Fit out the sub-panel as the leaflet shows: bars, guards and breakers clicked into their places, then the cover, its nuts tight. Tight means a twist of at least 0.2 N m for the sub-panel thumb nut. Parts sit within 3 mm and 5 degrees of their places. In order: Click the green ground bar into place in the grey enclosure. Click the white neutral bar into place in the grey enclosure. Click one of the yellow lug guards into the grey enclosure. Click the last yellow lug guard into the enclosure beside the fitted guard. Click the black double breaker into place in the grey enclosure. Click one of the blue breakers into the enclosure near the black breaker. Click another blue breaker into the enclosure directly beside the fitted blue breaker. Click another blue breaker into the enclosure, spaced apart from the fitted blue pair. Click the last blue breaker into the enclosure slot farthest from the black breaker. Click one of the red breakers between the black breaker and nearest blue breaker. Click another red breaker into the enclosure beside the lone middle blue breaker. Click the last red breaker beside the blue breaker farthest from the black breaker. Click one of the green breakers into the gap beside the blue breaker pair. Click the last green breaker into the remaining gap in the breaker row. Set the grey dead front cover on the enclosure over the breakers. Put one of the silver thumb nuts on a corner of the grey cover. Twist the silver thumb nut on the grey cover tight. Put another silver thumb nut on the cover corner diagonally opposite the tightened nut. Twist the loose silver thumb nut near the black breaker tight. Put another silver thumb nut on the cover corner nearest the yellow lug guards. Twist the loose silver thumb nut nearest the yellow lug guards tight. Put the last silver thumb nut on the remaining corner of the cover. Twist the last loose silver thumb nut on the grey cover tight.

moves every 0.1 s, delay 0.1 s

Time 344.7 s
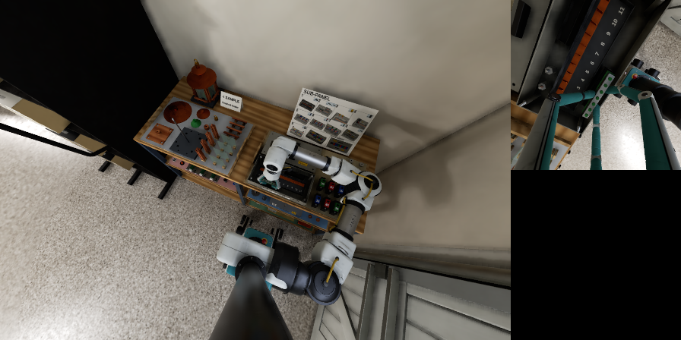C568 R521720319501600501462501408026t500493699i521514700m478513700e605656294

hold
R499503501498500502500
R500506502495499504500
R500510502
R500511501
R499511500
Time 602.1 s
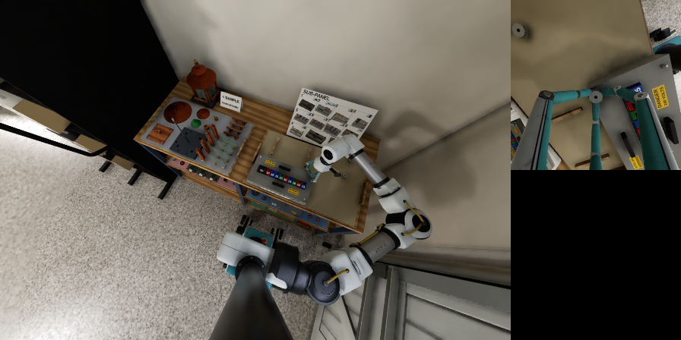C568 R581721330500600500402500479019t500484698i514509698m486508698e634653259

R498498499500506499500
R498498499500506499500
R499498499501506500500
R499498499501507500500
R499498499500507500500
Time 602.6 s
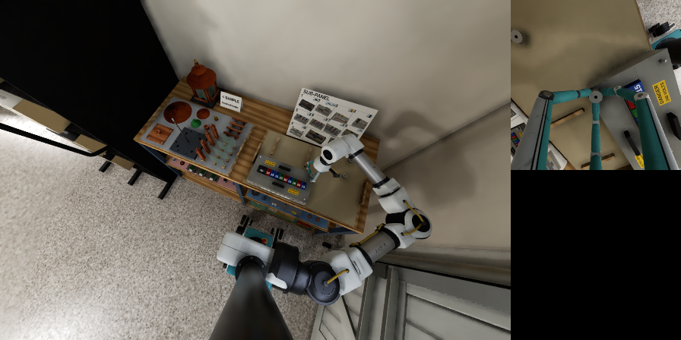C568 R581721330500600500401500486019t500484698i514508698m486508698e634653259

R499498500500507500500
R499498500500506500500
hold
hold
hold
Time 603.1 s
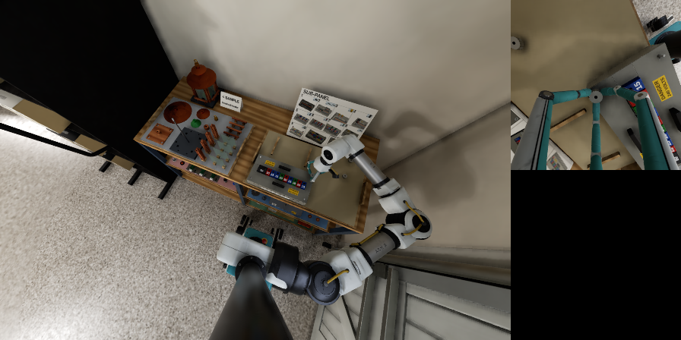C568 R581721330500600500400500492019t500484698i514508698m487508698e634653259

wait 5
R499498500500503499500t501524492i461490482
R499498500500505500500
R499498500500506500500
R499498500500506500500
R499498500500506500500
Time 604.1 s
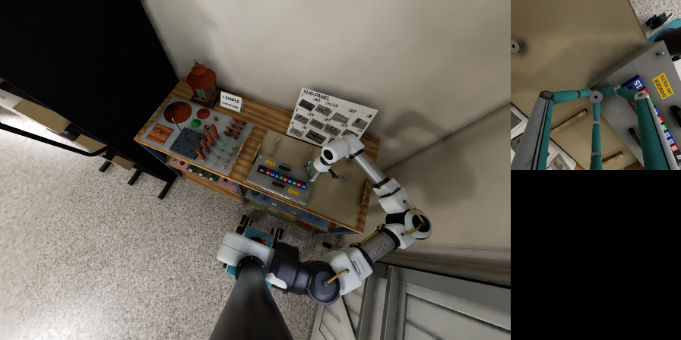C568 R581721330500600500400500497019t500484698i515508698m487509698e634653259

R499498500500506500500
hold
Rt501523491i460492482m526471483
hold
hold
R499498500500500499500t500512496i480494493m515486493
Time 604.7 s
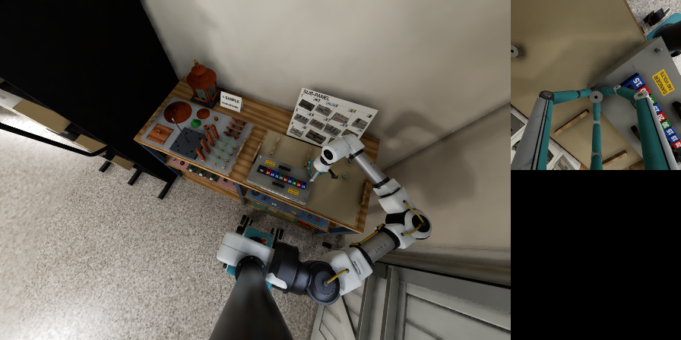C568 R581721330500600500400500501019t500484698i515507698m487510698e634654259

R499498500500498499500t500500501i500500501m501500500
R499498500500496500500t500499500i501501500m499500500
R498498499500495500500t500498500m498500500
Rt500498499i500501499m497500500
Rt500497500i501502500
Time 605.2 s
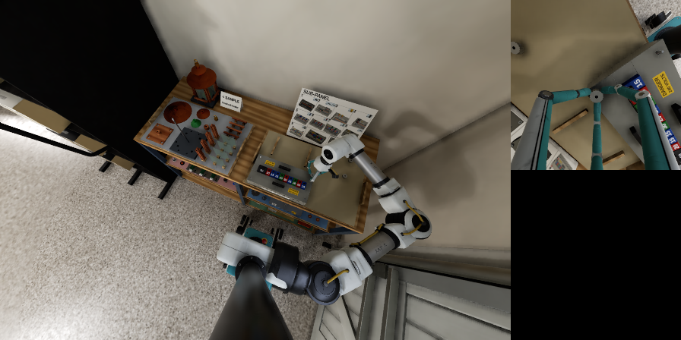C568 R581721330500600500400500496025t500481698i518508699m485512699e634653259

Rt500495500i504504500m495501500
Rt500495501m494501500
Rm495501501
Rt500498501i501501501
hold
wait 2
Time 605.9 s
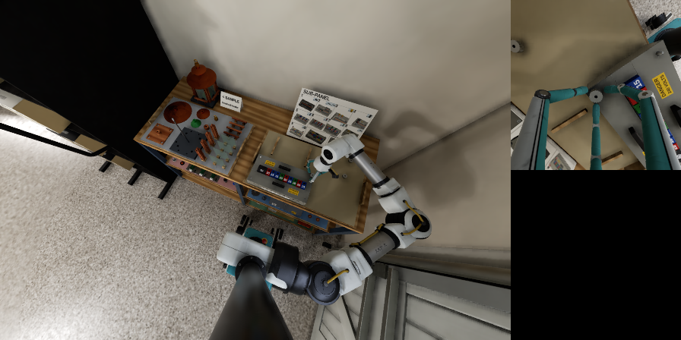C568 R581721330500600500400500496037t500475699i522512700m479513700e634653259

R499500499
hold
hold
Rm499500500
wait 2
R500488500500499500500t500498500i502501500m498501500
R504477502500496500500
R516469507500483500500e503485495
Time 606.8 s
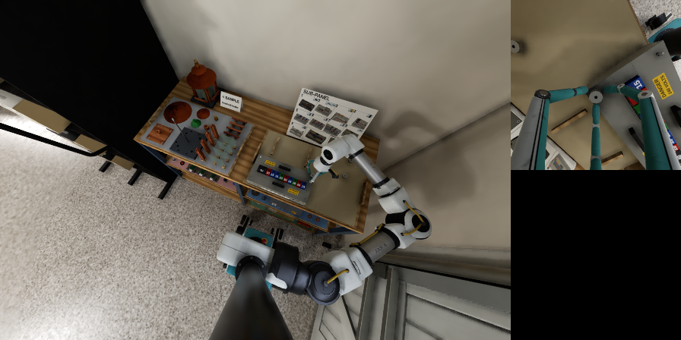C568 R581720330500600500400500495040t500474699i523513700m477513700e634653259

R529469513500467500500
R541475518500450500500
R548481521500437500500
R551487522500430500500
R553492523501427499500
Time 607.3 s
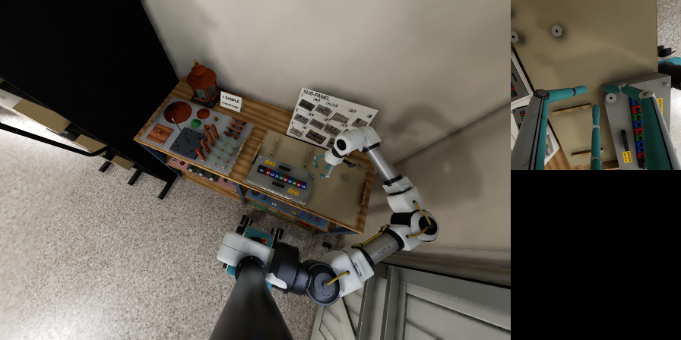C568 R595710336499600500418499442042t500473699i524513700m476514700e635648258

R553495523501426499500
R554497523501426499500
R553498523501427499500
R552499523501427500500
R551500523501428500500
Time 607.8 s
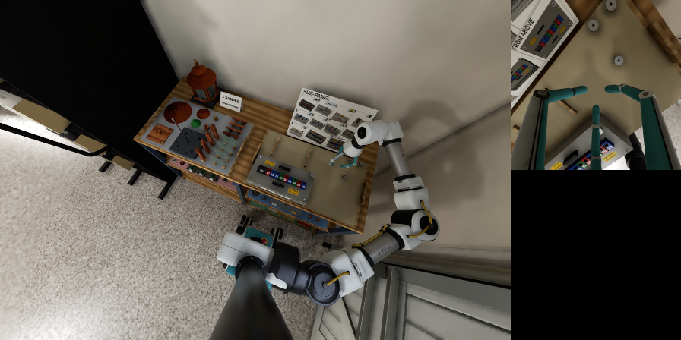C568 R616709346499600500505500400042t500473699i524513700m476514700e634648260

R552500522501428499500
R551502522501429499500
R551504522501429499500
R548513521501438499500
R544525519501450499500
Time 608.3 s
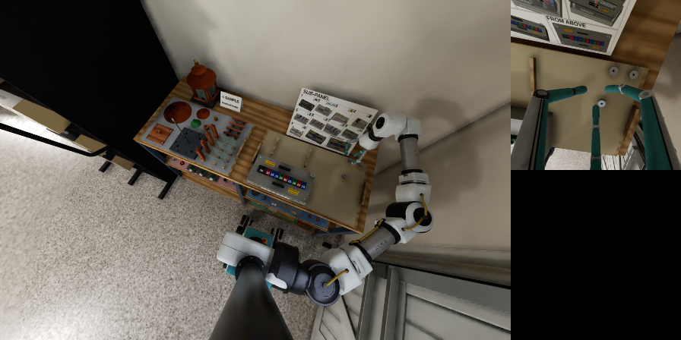C568 R637710355499600499585501448042t500473699i524513700m476514700e629647268

R532536513501466499500
R518543507
R507541502
R501534500
R499523499500499499500
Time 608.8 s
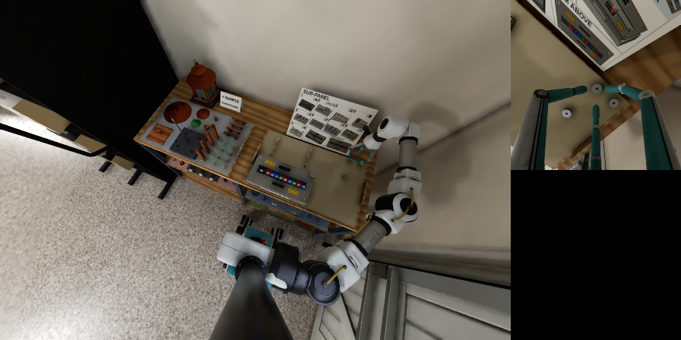C568 R648725360499600500598501483042t500473699i524513700m476514700e626653273

hold
hold
hold
hold
R499502498
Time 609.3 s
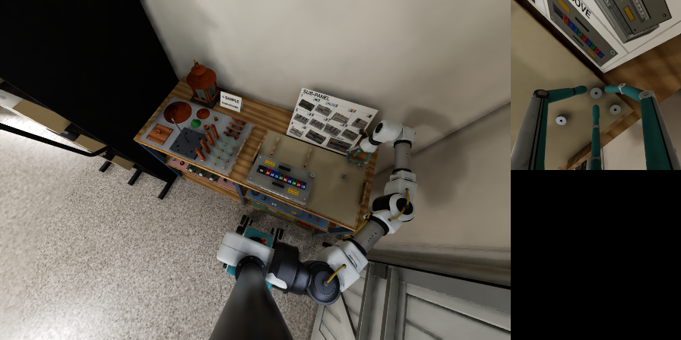C568 R648729360500600499599500483042t500473699i524513700m476514700e626654273

R500506497501501500500
R500510497
R499511498
R498510499
R498508499
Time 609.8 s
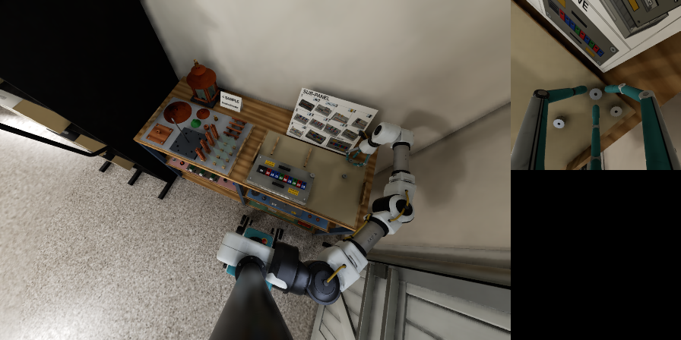C568 R648733359500600500598500482042t500473699i524513700m476514700e626656272

R498505499
R499503499
hold
hold
hold
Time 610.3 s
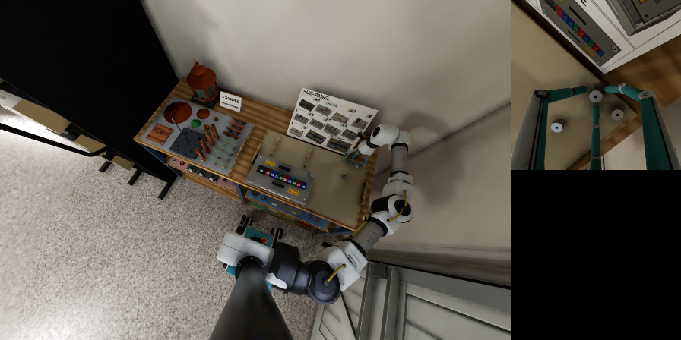C568 R648735359500600500598500483042t500473699i524513700m476514700e626657272

hold
Rt500505500i494497500m505497500
Rt500511500i490494500m510494500
Rt500512500i489494500m511494500
Rt500502500i496498499m504498499
Rt500506497i490495496m509495496
Rt500513495i483490492m516490493
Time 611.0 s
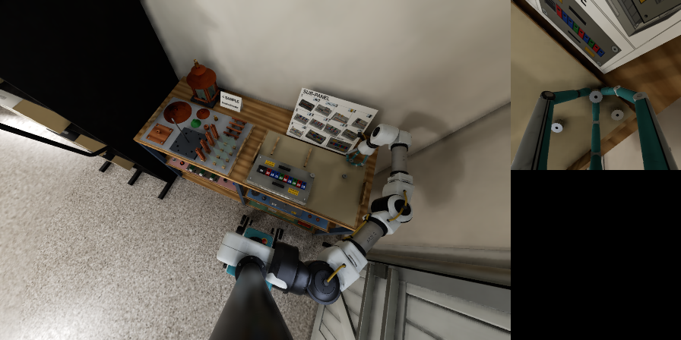C568 R648735359500600500598500483024t500481700i516509700m484509700e626657272

Rt500516494i480488492m519489492
R498498499
Rm519489492
hold
Rt500513496
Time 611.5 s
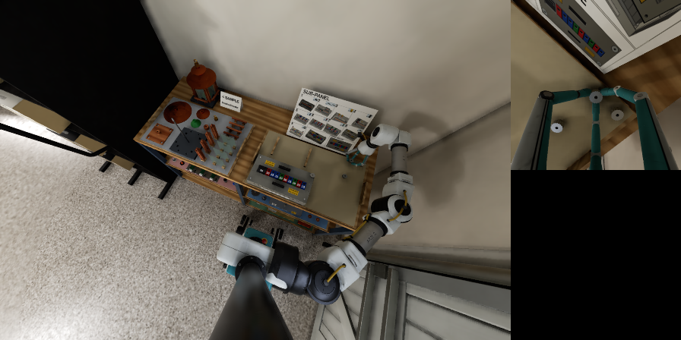C568 R648735359500600500598500482020t500484698i514508699m485509699e626657272

hold
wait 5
R498490499
R498481499
R498469499
R498459498
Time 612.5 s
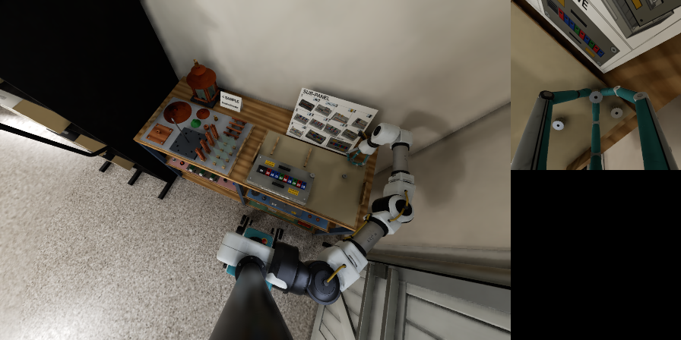C568 R648731359500600500598500482020t500484698i514508699m485509699e626655272

R496448498
R491440497500498499500
R475444494500494499500
R457454490500488500500e507480489
R442468487500479500500
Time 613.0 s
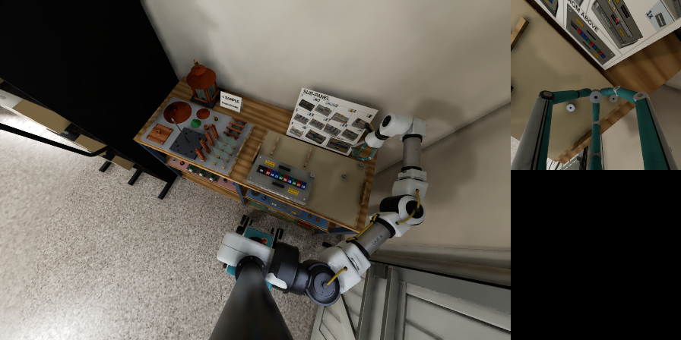C568 R642711358500600501599500488020t500484698i514508699m485509699e628646269

R434480485499471500500
R429489484499465500500
R428494484499462501500
R427496484499461501500
R427498483499460501500
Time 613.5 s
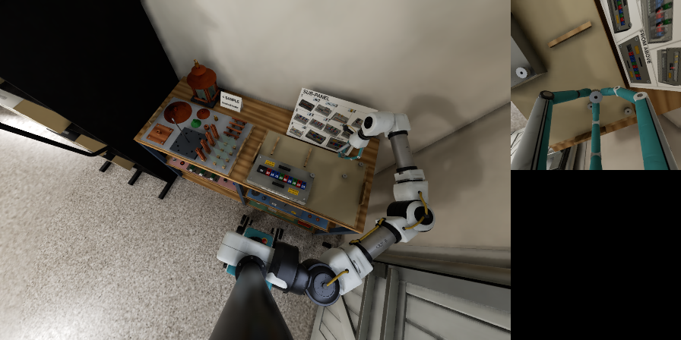C568 R615707353501600501594499533020t500484698i514508699m485509699e631645265

R427498483500460501500
R427499484500460501500
R428499484500460500500
R427499484499460500500i482487492
R427498484499460500500
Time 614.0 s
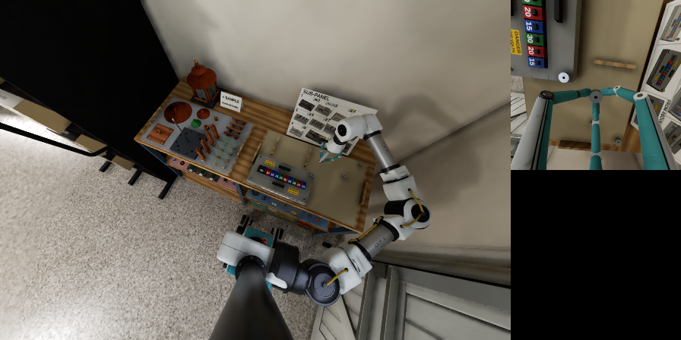C568 R587707347500600501563499578020t500484698i514508699m485509699e629646269

R427498484499460501500
R427498484500460501500e484499523
R427499484500460501500
R428499484500460500500
R428499483500460500500
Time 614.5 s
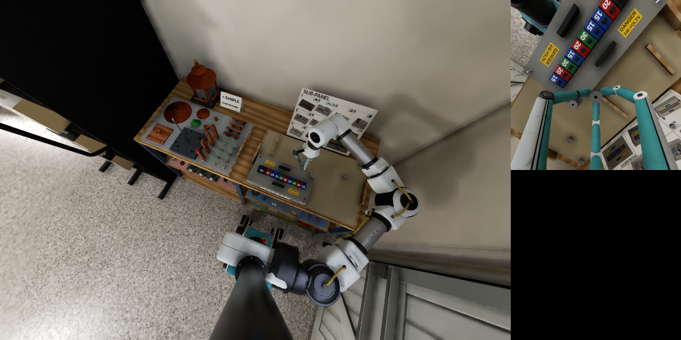C568 R561706341500600501517499598020t500483698i515508699m486509698e623645276

R427499483500460500500
R427498484500460500500
R427499484499460501500i481489492m518488493
R428499484499460501500
R428500484500460501500
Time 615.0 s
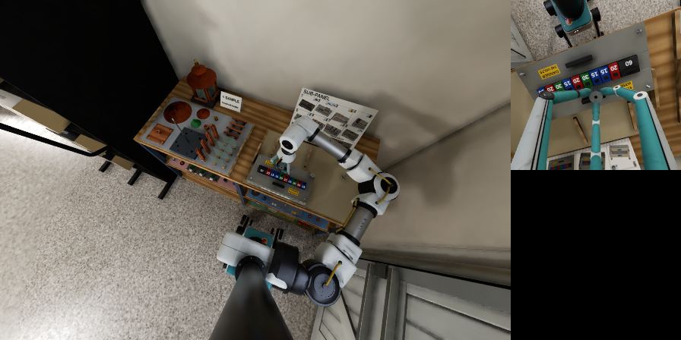C568 R530706334500600500458500591020t500484698i514508699m486508698e608645292

R428500484500461500500
R428502484500464500500
R430506484500468500500
R438511486500477501500
R450516488500485501500
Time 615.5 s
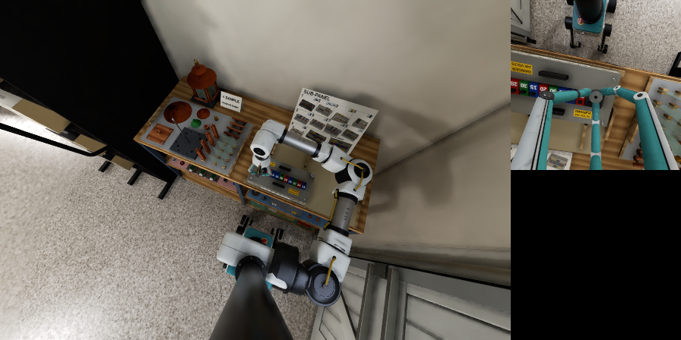C568 R505707328500600500423500563020t500484698i514508699m485508699e592645303

R467519492
R482520495
R492515498
R497509499501499500500
R499503499
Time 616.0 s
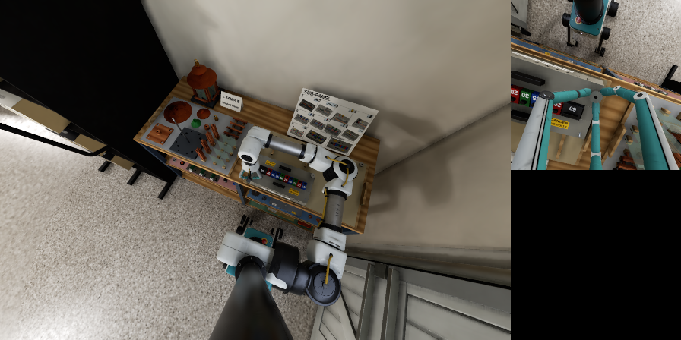C569 R495715325499600500417499556020t500484698i514508699m485508699e582650307

hold
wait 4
R499500500
hold
hold
hold
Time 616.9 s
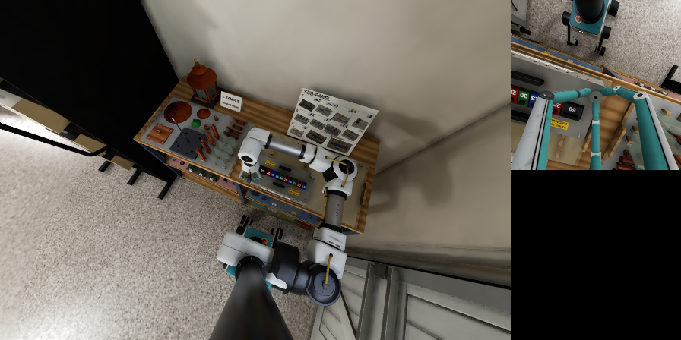C569 R495715326499600500417499555020t500484698i514508699m485508699e582650307

R498502501500498500500
R498505502500496499500
R498507501500496499500
R498507500
R498507500
R499506499
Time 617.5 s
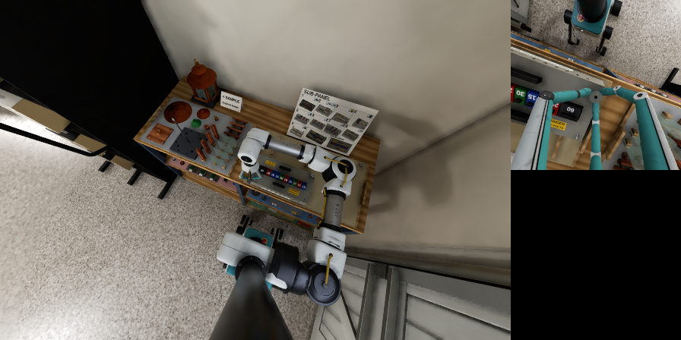C569 R495718326500600500415500552020t500484698i514508699m485508699e582651307

R499506499
R499505499
hold
Ri482487492m519489492
hold
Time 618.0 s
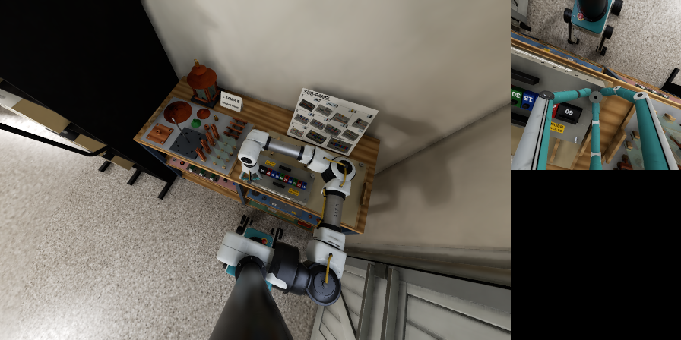C569 R495720326500600500414500552020t500483698i514508699m485508699e582652307

hold
R498499499500523500500
R498499499500546500500
R498499499500564500500
R499499499500572500500
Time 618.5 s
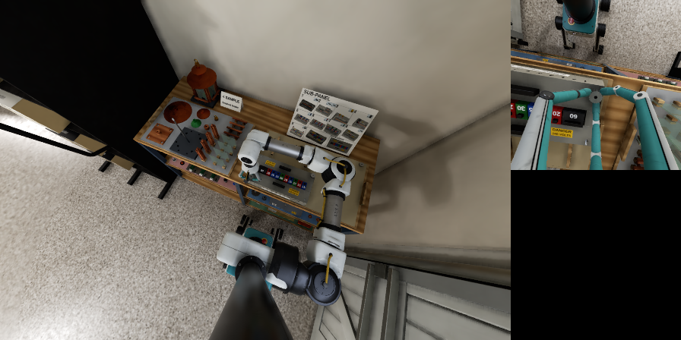C569 R495720326500600500440500580020t500483698i514507699m486509699e581652307

R499499499500575500500
R499499499500576500500
R498499499500576500500i481489492m518487492
R498499499500576500500
R498499499500576500500
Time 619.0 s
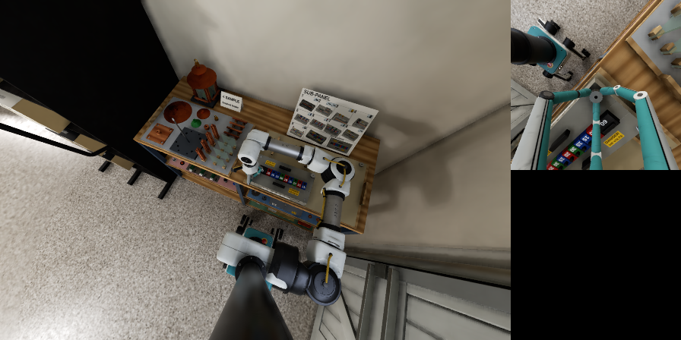C569 R495720326500600500538500593020t500484698i515507699m486509698e581653307

R498499499500576500500
R498499499500576500500
R498499499501576500500
R498499499501576500500i480489492m517486492
R498499499500576500500
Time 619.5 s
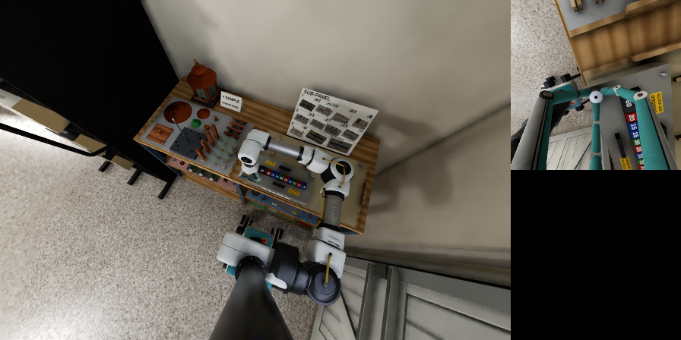C569 R495720326500600500597500524020t500484698i515508699m486509698e581654307

R499499499500576500500
R498499499500576500500
R498499499500576500500
R498499499500576500500
R498499499500576500500
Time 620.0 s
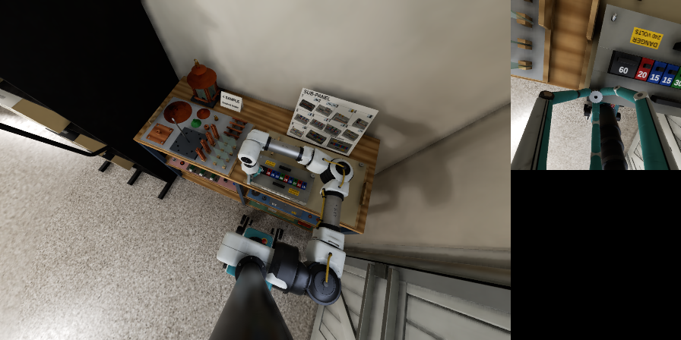C569 R495720326500600500562500421020t500483698i515507699m486508698e581656307

R498499499500576500500
R498499499500576500500
R498499499500576500500
R498499499500576500500
R498499499500576500500
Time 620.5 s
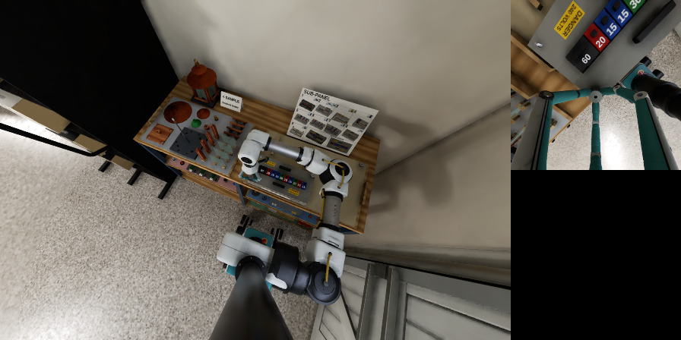C569 R495720326500600500463500407020t500483698i515507699m486508698e581657307

R498499499500576500500
R499499499500576500500
R499499500500576500500
R499498500500572500500
R499499500500553500500
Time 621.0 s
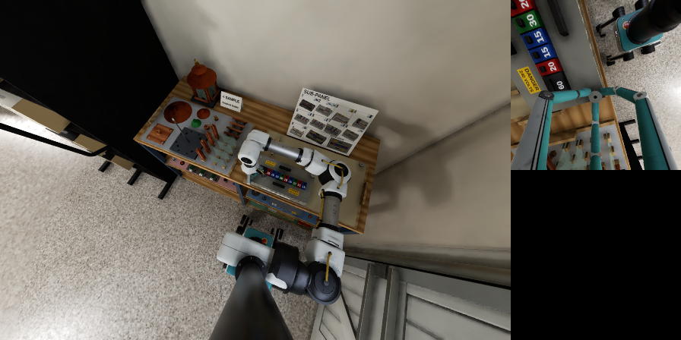C569 R495720326500600500401500484020t500483698i514507699m485507698e581659307

hold
R499499499500513500500
hold
hold
hold
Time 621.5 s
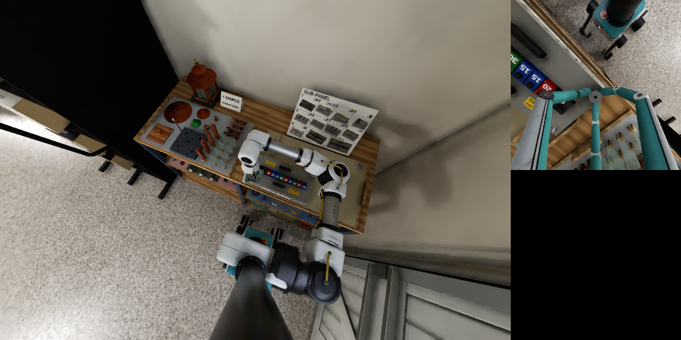C569 R495720326500600500401500511020t500483698i514507699m485507698e581660307

R499499499500499500500t500511497i485492495m513491495
R499499499500494500500t500504499i495497498m505497498
R499499499500475500500t500499500i501500500m499500500
R499499499500453499500t500499500i501500500m499500500
R499499500500437499500t500498500i502500500m499501500
R498499500500429499500t500498500i502500500m499502500
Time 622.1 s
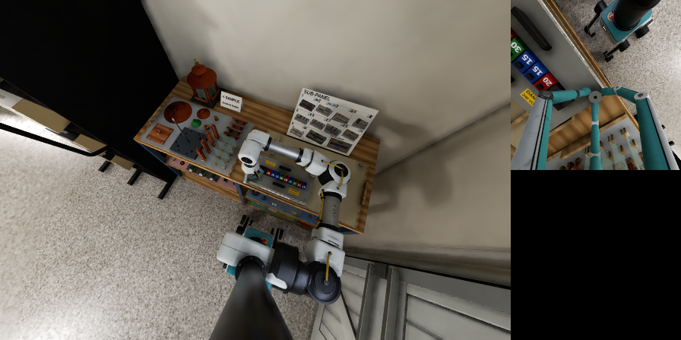C569 R495720326500600500402500480025t500481699i516509699m482508699e581659307

R498499500500426500500t500496500i504502500m498503500
R498499499500425500500t500498500i503502500
R499499499500424500500t500498500i504502500m498502500
R499500499500424500500t500498500i502502500m498502500
R499500499500424500500t500498501
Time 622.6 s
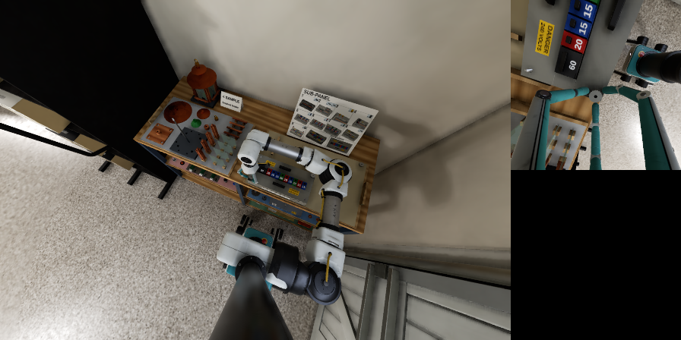C569 R495720326500600500465500406033t500477699i520511699m480511699e581656307

R499499500500425500500t500498501i501501501m498501501
R499499500500425500500
R499499500500425500500
R499499499500424500500
R499499499500424500500
